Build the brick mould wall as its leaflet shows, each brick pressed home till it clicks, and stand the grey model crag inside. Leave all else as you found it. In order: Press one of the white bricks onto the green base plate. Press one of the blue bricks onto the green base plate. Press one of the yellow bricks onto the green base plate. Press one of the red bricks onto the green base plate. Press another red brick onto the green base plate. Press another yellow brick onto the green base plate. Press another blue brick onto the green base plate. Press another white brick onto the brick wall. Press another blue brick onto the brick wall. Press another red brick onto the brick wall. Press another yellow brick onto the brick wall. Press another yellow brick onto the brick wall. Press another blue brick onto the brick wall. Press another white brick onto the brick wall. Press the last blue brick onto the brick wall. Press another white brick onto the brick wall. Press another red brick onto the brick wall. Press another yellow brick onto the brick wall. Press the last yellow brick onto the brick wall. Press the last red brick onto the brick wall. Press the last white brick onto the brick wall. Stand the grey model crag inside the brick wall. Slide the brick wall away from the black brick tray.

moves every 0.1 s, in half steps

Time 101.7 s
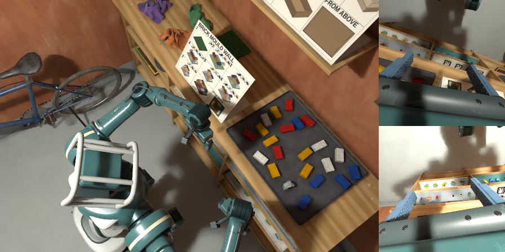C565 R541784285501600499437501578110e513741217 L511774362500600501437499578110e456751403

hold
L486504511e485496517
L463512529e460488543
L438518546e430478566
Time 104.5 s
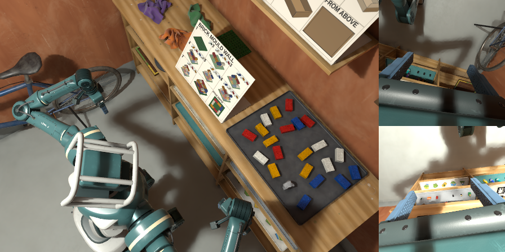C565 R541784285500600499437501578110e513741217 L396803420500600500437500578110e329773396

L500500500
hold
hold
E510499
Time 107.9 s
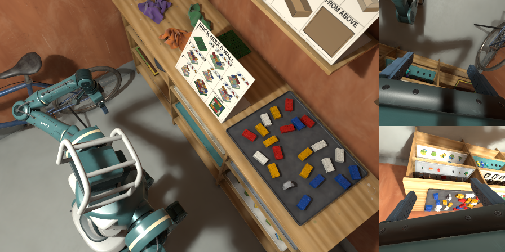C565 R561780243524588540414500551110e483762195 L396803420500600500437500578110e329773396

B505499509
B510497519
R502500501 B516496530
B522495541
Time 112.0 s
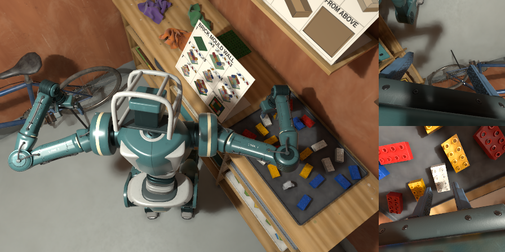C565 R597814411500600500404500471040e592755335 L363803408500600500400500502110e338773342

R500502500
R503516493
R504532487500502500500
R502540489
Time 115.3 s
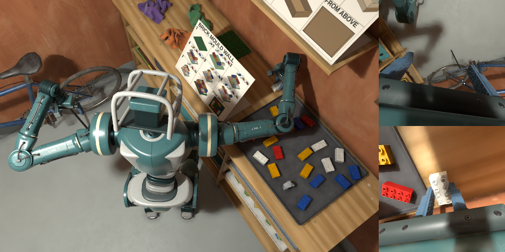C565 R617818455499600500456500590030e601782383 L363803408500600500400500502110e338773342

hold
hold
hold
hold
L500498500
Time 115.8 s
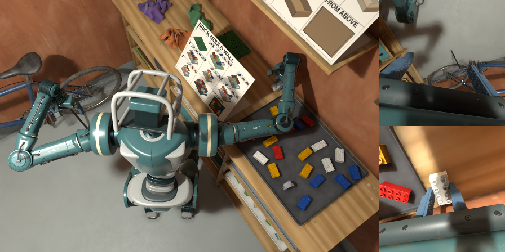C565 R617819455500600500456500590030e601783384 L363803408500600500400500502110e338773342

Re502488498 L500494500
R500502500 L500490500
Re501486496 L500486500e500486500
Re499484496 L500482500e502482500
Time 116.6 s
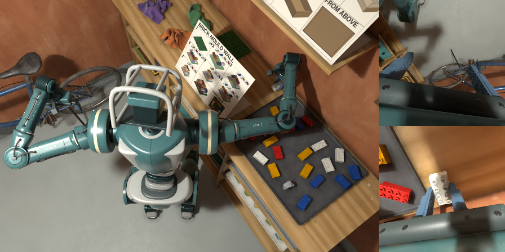C565 R617819455500600500456500590030e601775383 L363795408500600500400500502110e338766342

Re499470496 L500466500e500466500
Re499466496 L500462500e500462500
Re500464498 L500460500e500458498
Re500464498 L500460500e500458498
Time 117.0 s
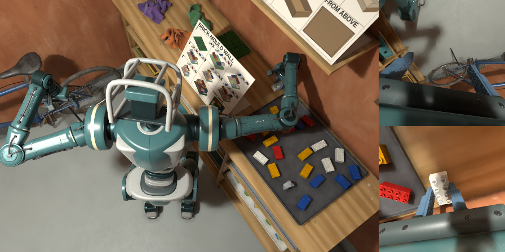C565 R617819455500600500456500590030e601768382 L363787408500600500400500502110e338758342

Re500464498 L500458500e500456500
Re500462500 L500456500e500454500
R502500498e500464500 L500454500e500456500
Re498468502 L500452500e498460502
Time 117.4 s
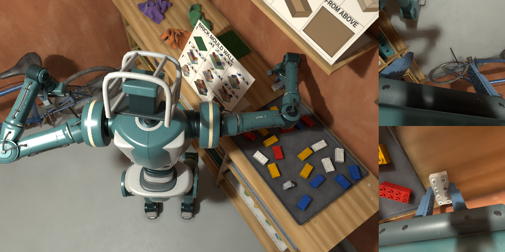C565 R617819455500600500456500590030e601761382 L363777408500600500400500502110e338748342

Re498468502 L500454500e498458502
Re497466505 L500454500e500454500
Re497466507 L500456500e500452498
Re497468507 L500456500e500454498
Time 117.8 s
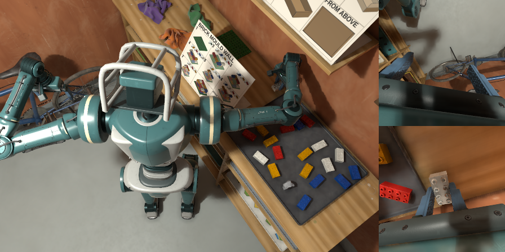C565 R617819455500600500456500590030e600754383 L363767408500600500400500502110e338739342

Re497468507 L500456500e502454498
Re497472507 L500458500e500458500
Re495474507 L500460500e500460500
Re495474507 L500464500e500460498
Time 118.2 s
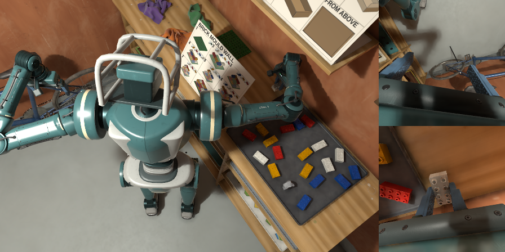C565 R617819455500600500456500590030e599748384 L363758408500600500400500502110e338730342

R500498500e495476507 L500466500e502462498
Re497482507 L500470500e500468498
R500498500e497484507 L500472500e500472500
Re497486505 L500474500e500476500
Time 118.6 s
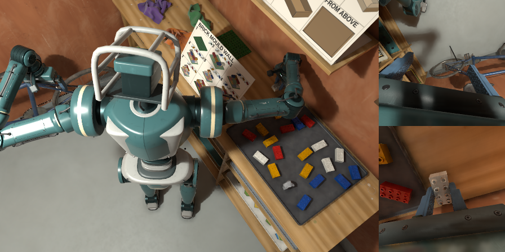C565 R617819455500600500456500590030e598743385 L363752408500600500400500502110e338723342

Re497488505 L500478500e500478500
L500482500e500482500
R500498500 L500486500e500486502
L500492500e500492500
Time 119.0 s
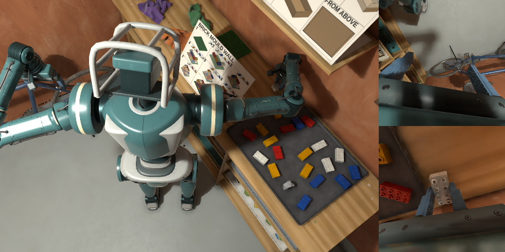C565 R617819455500600500456500590030e598741386 L363749408500600500400500502110e338719342

L500496500
hold
L500498500
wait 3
Re501494504
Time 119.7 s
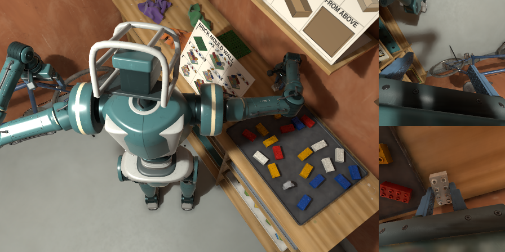C565 R617819455500600500456500590030e598741386 L363748408500600500400500502110e338718342

Re503484506
Re503480508
R500500498e505476507
Re503482508
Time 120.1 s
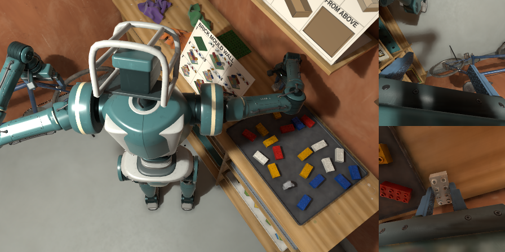C565 R617819455500600500456500590030e598737387 L363748408500600500400500502110e338718342

Re503482506
hold
R502500500500502500500e501482508
Re500478512
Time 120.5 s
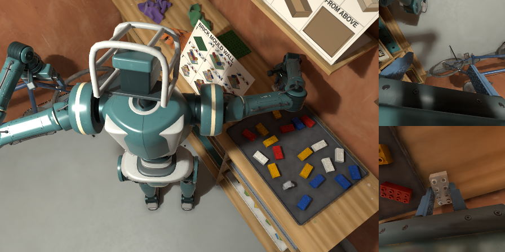C565 R617819455500600500456500590030e599734389 L363748408500600500400500502110e338718342

hold
Re500484510
R498502498
Re501484508
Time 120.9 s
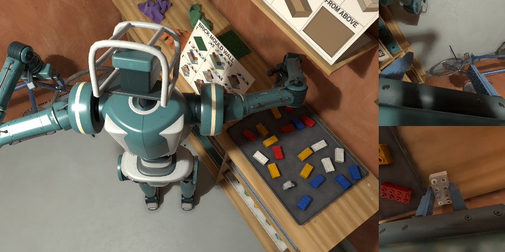C565 R617818456500600500456500590030e599730390 L363748408500600500400500502110e338718341

Re500482510
Re500484512
hold
hold
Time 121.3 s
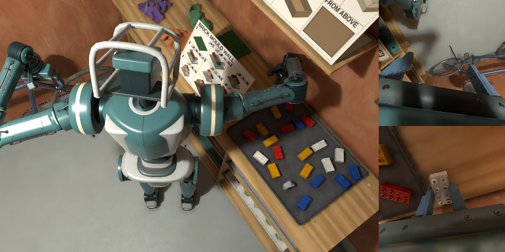C565 R617819456500600500456500590030e599727392 L363748408500600500400500502110e338719342

hold
hold
B502501500
B510506503
B521512506
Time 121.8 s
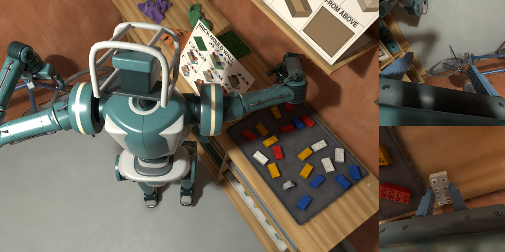C565 R616819457500600500456500590030e598727394 L362748409500600500400500502110e337719343

B533519510
B543524512
B550529514
R500500500 B554531515
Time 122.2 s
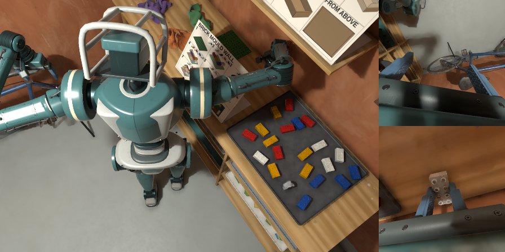C565 R603819479500600500453500588030e587727415 L351748422500600500400500498110e328719355

B555532516
B553530516
B548527514
B541523512
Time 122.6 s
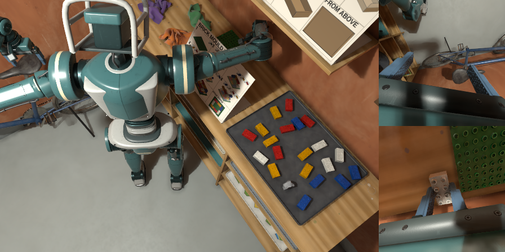C565 R585819508501600500449501586030e571727443 L335748440500600500400500494110e316719372

B531518509
B520511506
hold
hold
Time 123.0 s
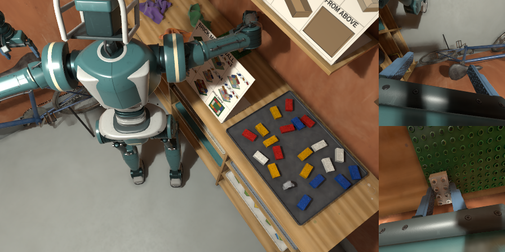C565 R576818520501600500447501585030e564727455 L328749447501600499400500492110e310719379

R502500498500500502500
R500500500
hold
hold
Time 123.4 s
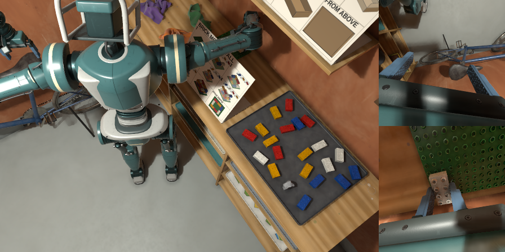C565 R577819519500600500448500585030e565727454 L329748447500600500400500492110e311719378

hold
R494514498
R488526499500500498500
R492524499
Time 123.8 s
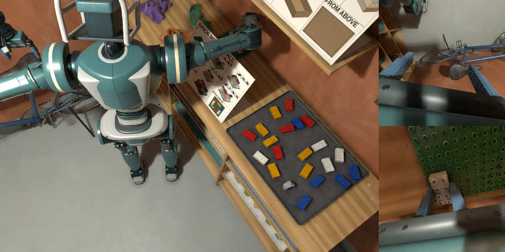C565 R576821519500600499448501585030e564728455 L329748447500600500400500492110e310719378

R498514500
hold
hold
hold
R500512500
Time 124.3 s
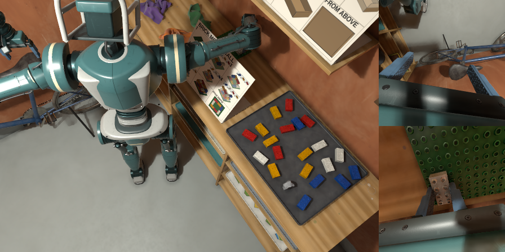C565 R576823519501600500447501585030e564729456 L329748447500600500400500492110e310719378

R500522500
R500530500
R500536498
R500530498
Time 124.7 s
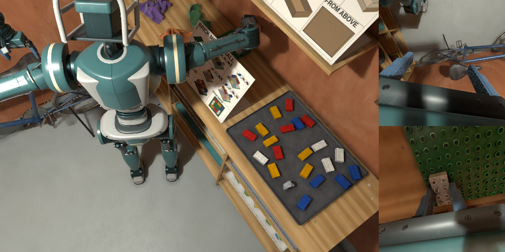C565 R576824519501600500448500585031e563730457 L328749446501600500400501492110e310719378

R500526498
R500514498
R500502498
R498498498
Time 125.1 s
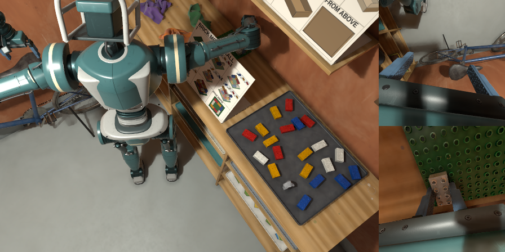C565 R576824519501600500448500585030e564729456 L329748447500600500400500492110e310719378

hold
hold
hold
hold
B498499500
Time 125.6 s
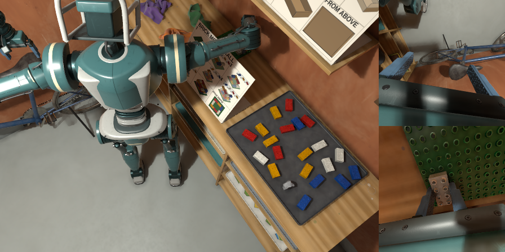C565 R575824519501600500447501585030e564729456 L329748447500600500400500492110e310719378

B493496500
R502500500 B483492500
B472486500
B462481501
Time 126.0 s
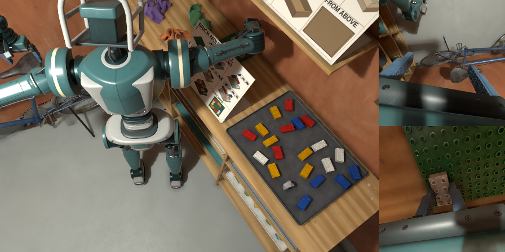C565 R580824511501600500447501585030e568729450 L334748439500600499400500492110e314719372

B454478501
B447475501
B444472500
B441471500
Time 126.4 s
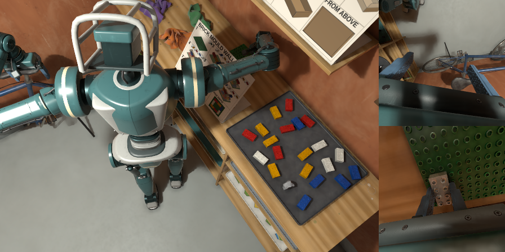C565 R593824490501600500447501585030e580729430 L347748417500600500400500492110e327719351

R500500500 B440470501
B443472501
B446474501
B452477500
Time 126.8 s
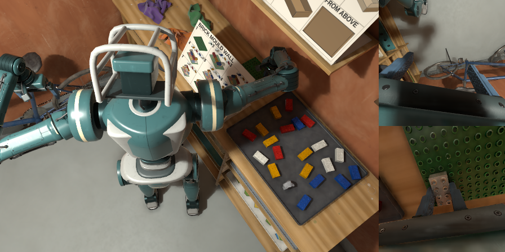C565 R607824467501600500447501585030e594729406 L360748393500600500400500492110e341719328

B458479501
B468484501
B478489500
B489495500
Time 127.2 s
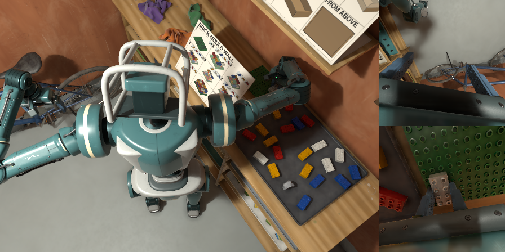C565 R614824455501600500447501585030e602729393 L368748381500600500400500491110e350719313

hold
hold
hold
hold
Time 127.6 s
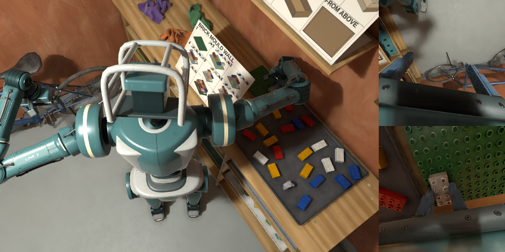C565 R614824455501600500447501585030e603729392 L368748381500600500400500491110e350719313

hold
hold
hold
R496500494
R491500487
